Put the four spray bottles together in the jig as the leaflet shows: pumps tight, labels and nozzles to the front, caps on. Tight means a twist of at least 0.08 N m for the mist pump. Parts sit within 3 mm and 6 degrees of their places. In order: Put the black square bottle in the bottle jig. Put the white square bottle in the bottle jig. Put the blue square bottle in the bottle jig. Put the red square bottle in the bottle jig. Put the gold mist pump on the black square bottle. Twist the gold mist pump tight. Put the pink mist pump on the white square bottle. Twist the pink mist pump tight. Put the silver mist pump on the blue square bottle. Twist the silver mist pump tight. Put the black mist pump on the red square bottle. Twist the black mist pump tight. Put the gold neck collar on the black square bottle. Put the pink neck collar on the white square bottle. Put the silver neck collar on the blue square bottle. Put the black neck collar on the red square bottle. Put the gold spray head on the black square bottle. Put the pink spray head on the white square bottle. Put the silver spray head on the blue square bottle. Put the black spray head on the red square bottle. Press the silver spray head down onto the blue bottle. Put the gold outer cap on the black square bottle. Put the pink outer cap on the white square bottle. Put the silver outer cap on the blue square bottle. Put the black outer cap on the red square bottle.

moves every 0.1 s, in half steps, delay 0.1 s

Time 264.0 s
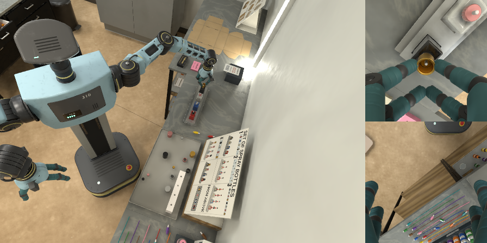C559 R410700298500600501586500552112t519434631i519566631m481566631r481434631e334643312 L571776489500600500407500462016t519516631i519483631m481493627r481507628e501692475

L498518499
L497512501
hold
hold
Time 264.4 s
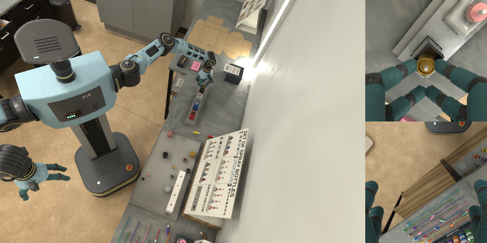C559 R410700298500600501586500552112t519434631i519566631m481566631r481434631e334643312 L571779489500600500407500462016t519516631i519483631m481493627r481507628e502693475

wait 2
Lt500496499i500507498m500501500r500499500
L498500499t500499500i500499500m500501500r500501500
Lt500502500i500498500m500498500r500502500
L499498502t500504500i500496500m500496500r500504500
L499486502t500511500i500490500m500486502r500514502
L497470498t500523500i500478500m500473503r500527503
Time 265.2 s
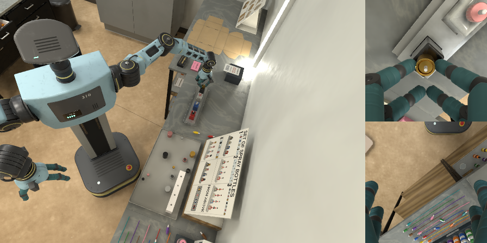C559 R410700298500600501586500552112t519434631i519566631m481566631r481434631e334643312 L571779489500600500407500462021t519518631i519480631m481491628r481509628e502693475

L492452483500496500500t500522500i500479500m500471503r500529503
L486440462500492500500m500478501r500522501
L477442425499486502500m500487500r500513500e468464520
Re502496501 L469452391499480502500e467466517
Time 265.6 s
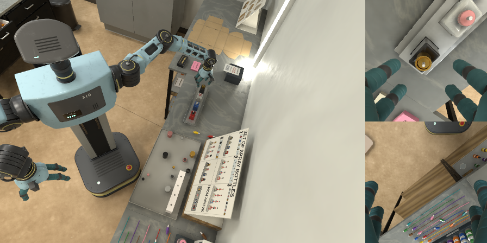C559 R410700298500600500586500552112t519434631i519566631m481566631r481434631e334643312 L570773487501600500408501460065t519541631i519460631m481464631r481536631e499689476

L463466363499474502500e475472512
L458478350500472500500
L456488344500470500500
L454496340497470501500
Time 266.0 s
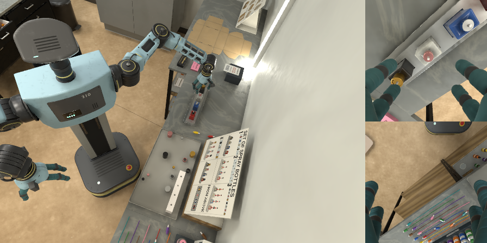C559 R410700298500600500586500552112t519434631i519566631m481566631r481434631e334642312 L565766466500600501414501449069t519543631i519457631m481458631r481542631e495684479

L454500340497470501500e526494486
L454506340497470501500e537506481
L454508340497470501500e550512471
L454512340497470501500e560512463
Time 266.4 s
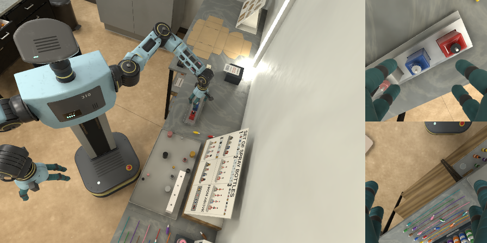C559 R410700298500600501586500552112t519434631i519566631m481566631r481434631e334643312 L558766440501600501424501435069t519543631i519457631m481458631r481542631e498682477

L455516343497470501500e570516452
L455518343497472501500e577520441
L455520343497472501500
L455524346499472502500
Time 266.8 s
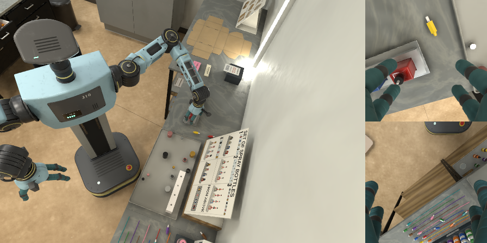C559 R410700298500600500586500552112t519434631i519566631m481566631r481434631e334643312 L552769413500600501437501422069t519543631i519457631m481458631r481542631e509684470

L455528346498470499500
L456532349498470499500
L455540350498472499500
L458548357497472501500
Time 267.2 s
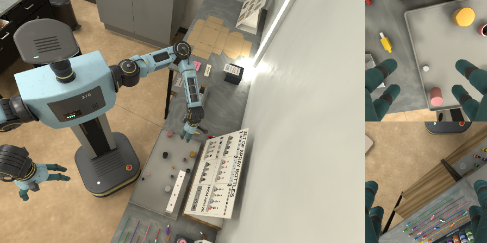C559 R410700298500600500586500552112t519434631i519566631m481566631r481434631e334642312 L545774387500600501451501413069t519543631i519457631m481458631r481542631e524688454

L463556375497476501500
L471562402498482499500
L480556439498488499500
L490546472
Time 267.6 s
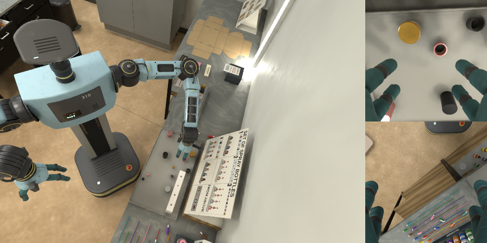C559 R410700298500600501586500552112t519434631i519566631m481566631r481434631e334642312 L539783365500600501464501407069t519543631i519457631m481458631r481542631e532693433

L496528492
hold
hold
hold
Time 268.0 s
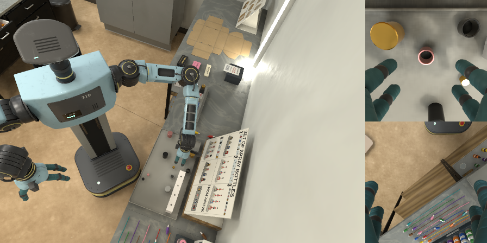C559 R410700298500600501586500552112t519434631i519566631m481566631r481434631e334643313 L537789361500600501466501406069t519543631i519457631m481458631r481542631e533696428

L500498500
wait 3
L501498503
hold
hold
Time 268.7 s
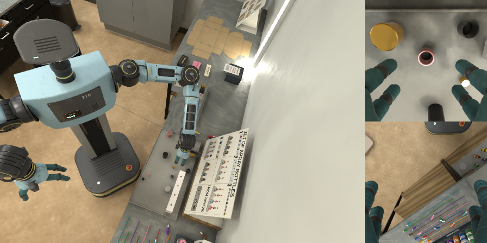C559 R410700298500600501586500552112t519434631i519566631m481566631r481434631e334642312 L538789361500600500466500406069t519543631i519457631m481458631r481542631e533696428

hold
L500512500t500493500i500506500m500506500r500494500
L500524500t500487500i500512500m500512500r500488500
L500530500t500488500i500512500m500512500r500488500
L497526501t500488500i500512500m500512500r500488500
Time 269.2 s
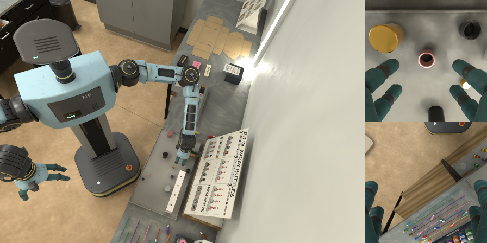C559 R410700298500600501586500552112t519434631i519566631m481566631r481434631e334642312 L538791361500600500467500406058t519537631i519462631m481462631r481538631e533697427

L497516501t500488500i500512500m500512500r500488500
Lt500488500i500512500m500512500r500488500
Lt500489500i500512500m500512500r500488500
Lt500495500i500505500m500505500r500495500
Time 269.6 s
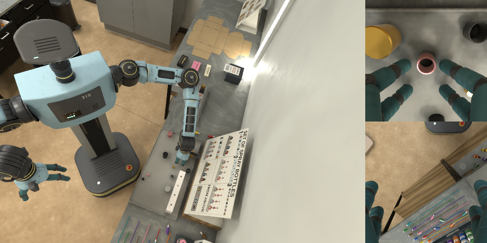C559 R410700298500600501586500552112t519434631i519566631m481566631r481434631e334642312 L538794361500600500466500406029t519521631i519476631m481477631r481523631e533698426

Lt500496500i500505500m500505500r500495500
L500498500t500498499i500504499m500502499r500497499
L500488500t500495498i500509497m500507498r500493498
L501474503t500492497i500514495m500511496r500489496
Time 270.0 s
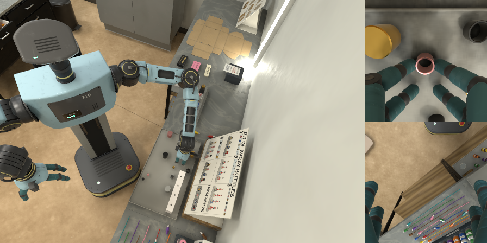C559 R410700298500600501586500552112t519434631i519566631m481566631r481434631e334642312 L538794361500600500466500406019t519516631i519481632m481484631r481516631e533698425

L500450514t500492497i500514495m500510496r500490496
L503430531t500491497i500514495m500508497r500492497
L510420562i500514495
L517416590m500503499r500497499
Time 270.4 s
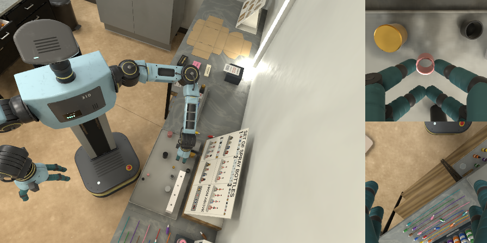C559 R410700298500600501586500552112t519434631i519566631m481566631r481434631e334642312 L539787363500600500466500406017t519515631i519482631m481493627r481507627e533695430

L523424618
L526434632
Re503500499 L527448640e430474621
L529456646502502501500
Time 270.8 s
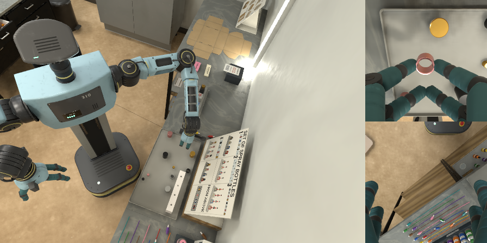C559 R410700298500600501586500552112t519434631i519566631m481566631r481434631e334643312 L542774380501600499466500406016t519515631i519482631m481493627r481507628e526689449

L527464647
L528470650
L528474650
L529478653e415484564
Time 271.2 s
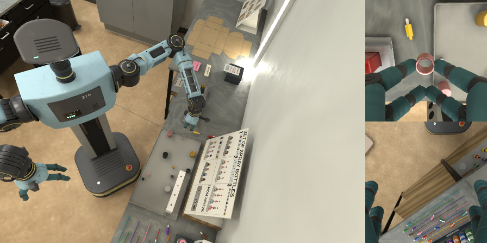C559 R410700298500600501586500552112t519434631i519566631m481566631r481434631e334643312 L547768404500600499465499406016t519515631i519482631m481493627r481507628e512685467

L529482653e420488553
L530488651e425492544
L530492651e439492531
L530496651e451496523
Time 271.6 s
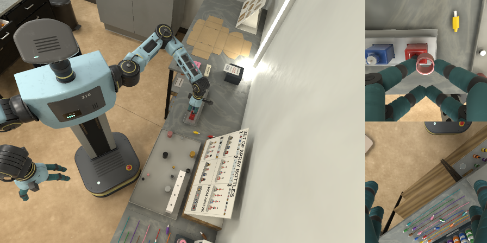C559 R410700298500600501586500552112t519434631i519566631m481566631r481434631e334642312 L552765430500600500465500406016t519515631i519482631m481493627r481507628e498683477

L528502650e463500516
L527508645e473504511
L523516628e487508506
L518524603501502498500e496512502
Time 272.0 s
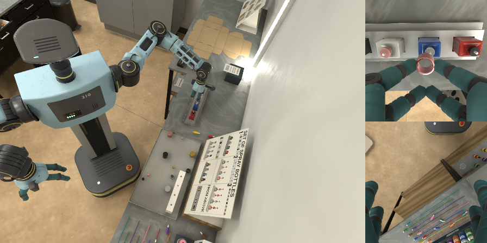C559 R410700298500600501586500552112t519434631i519566631m481566631r481434631e334643312 L557765455500600499465499406016t519515631i519482631m481493627r481507628e491682480

L513528568e503512499
L506528535e506512499
L501520513e506512499
Le500504500
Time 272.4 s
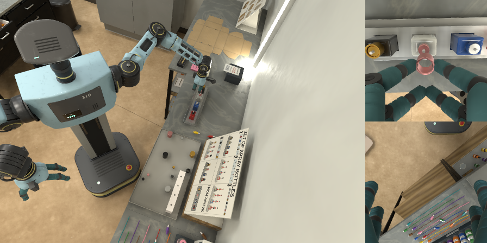C559 R410700299500600500586500552112t519434631i519566631m481566631r481434631e334643313 L560770469500600499465499406016t519515631i519482631m481493627r481507628e491685480

hold
hold
hold
hold
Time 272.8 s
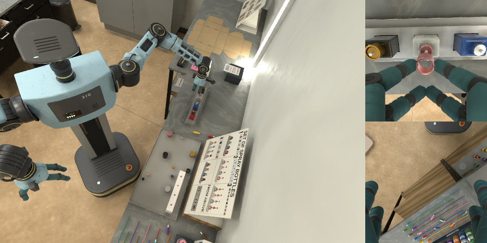C559 R410700298500600501586500552112t519434631i519566631m481566631r481434631e334643312 L560771469500600500465500406016t519515631i519482631m481493627r481507628e491685480

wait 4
L505506496
L512514493
L513516492
L509514494
L504514498
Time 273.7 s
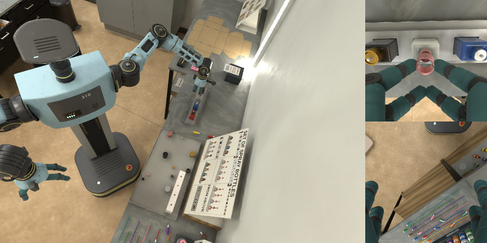C559 R410700298500600501586500552112t519434631i519566631m481566631r481434631e334643312 L562773468500600500465500406016t519515631i519482631m481493627r481507628e493686480

L500514500
L498516499
L498518499
L498520499
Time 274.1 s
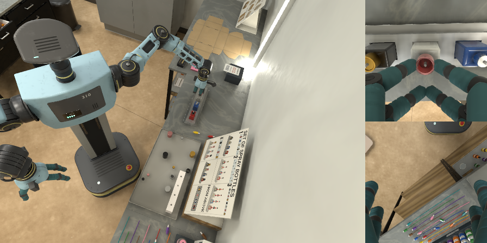C559 R410700298500600501586500552112t519434631i519566631m481566631r481434631e334643312 L563776468500600500465500406016t519515631i519482631m481493627r481507628e495687479

L498518499
hold
L497504501
L497502501
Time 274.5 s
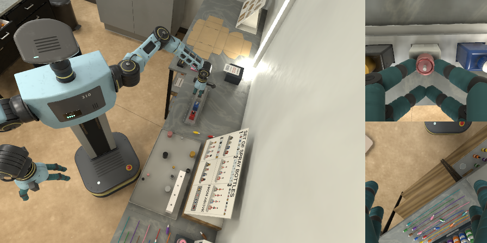C559 R410700298500600501586500552112t519434631i519566631m481566631r481434631e334643312 L563779468500600500465500406016t519515631i519482631m481493627r481507628e496688478

hold
hold
L500500500t500496499i500508498m500501500r500499500
Lt500501500i500499500m500501500r500501500
Lt500502500i500498500m500498500r500502500
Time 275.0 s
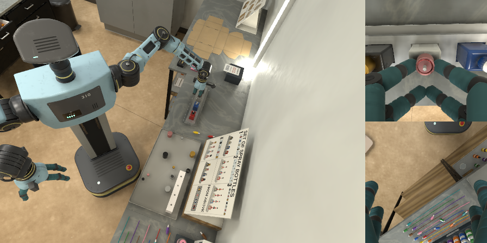C559 R409700298500600501586500552112t519434631i519566631m481566631r481434631e334643312 L562779468501600500465500406017t518515631i519482631m481493628r481507628e496688478

L497498501t500504500i500496500m500496500r500504500
L497486501t500510500i500490500m500486502r500513502
L496472499t500522500i500479500m500473503r500527503
L495450489t500522501i500479500m500471503r500530503e487486506
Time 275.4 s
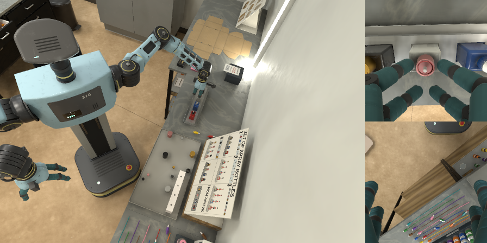C559 R410700298500600501586500552112t519434631i519566631m481566631r481434631e334643312 L563778468500600500465500406032t518523631i519475632m481485629r481515629e495688478

L490434475t500515500m500478501e483482508
L477432440i500493499m500487500r500513500e477478509
L466440403e488476504
L455458375t500501500e501480498
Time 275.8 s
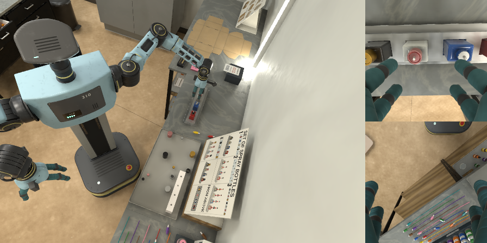C559 R410700299500600500586500552112t519434631i519566631m481566631r481434631e334643312 L561768462501600500465500406068t518542631i519458631m481459631r481541631e492684480

L451474360e514488493
L450490354m500499500e528494487
L449500352499500502500e541502481
L448508351e554508473
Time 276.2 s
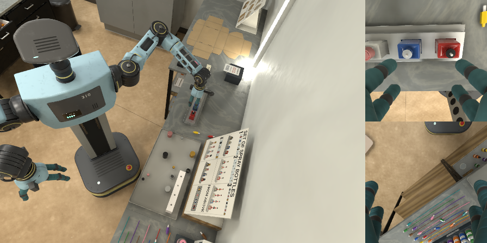C559 R410700298500600501586500552112t519434631i519566631m481566631r481434631e334642312 L553764439501600501465501406069t518543631i519457631m481458631r481542631e493682479

L448512351e569510461
L449518352e578514451
L449518352e583522442
L448522353
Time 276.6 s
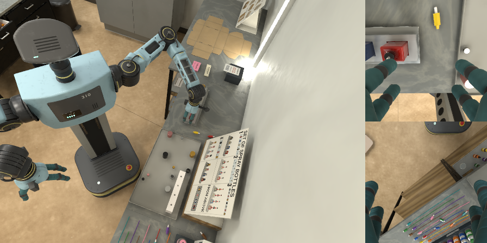C559 R410700298500600500586500552112t519434631i519566631m481566631r481434631e334642312 L546766414500600501465501406069t518543631i519457631m481458631r481542631e504683473

L450524354
L449526356
L449528356
L449530356
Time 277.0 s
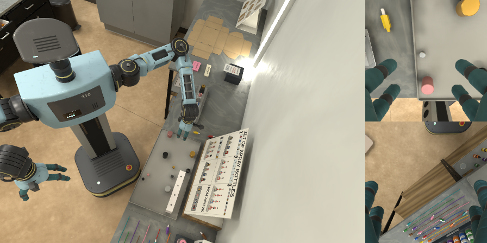C559 R410700298500600500586500552112t519434631i519566631m481566631r481434631e334642312 L538771389500600501465501406069t518543631i519457631m481457631r481542631e519687460

L449532356
L449534356
L449536356
L449538359
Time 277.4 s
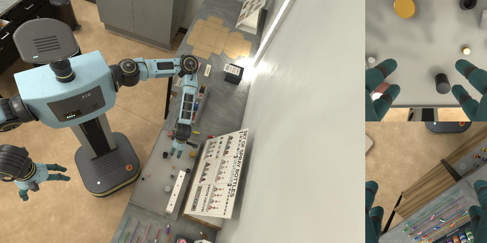C559 R410700298500600500586500552112t519434631i519566631m481566631r481434631e334642312 L530777365500600501465501406069t518543631i519457631m481457631r481542631e531691437

L453540364
L458538382
L466538403
L477534437
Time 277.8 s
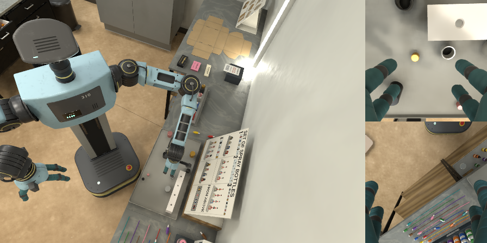C559 R410700298500600500586500552112t519434631i519566631m481566631r481434631e334642312 L522784342500600501465501406069t518543631i519457631m481457631r481542631e534697413

L488530468
L496520488
L499510497
hold
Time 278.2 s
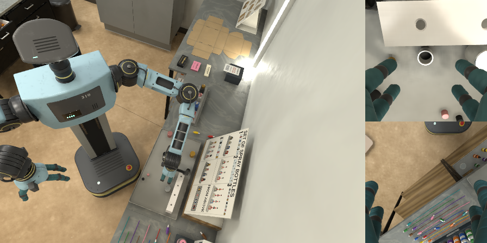C559 R409700298500600501586500552112t519434631i519566631m481566631r481434631e334642312 L520788336500600501465500406069t518543631i519457631m481457631r481542631e532700404

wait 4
L501500503
hold
hold
hold
L499512504t500494500i500506500m500506500r500494500
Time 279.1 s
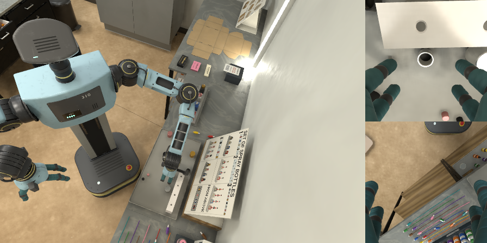C559 R409700298500600501586500552112t519434631i519566631m481566631r481434631e334642312 L521789336500600500465500406069t518543631i519457631m481457631r481542631e532700404

L499524504t500488500i500512500m500512500r500488500
L498530503t500488500i500512500m500512500r500488500
L498526503t500488500i500512500m500512500r500488500
L498516503t500488500i500512500m500512500r500488500
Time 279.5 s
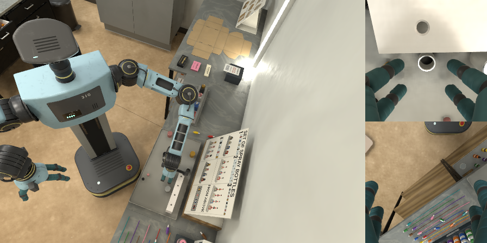C559 R409700298500600501586500552112t519434631i519566631m481566631r481434631e334642312 L521793337500600500465500406047t518531631i519468631m481468631r481532631e532702404

Lt500487500i500512500m500512500r500488500
Lt500489500i500512500m500512500r500488500
Lt500494500i500505500m500505500r500495500
Lt500496500i500505500m500505500r500494500
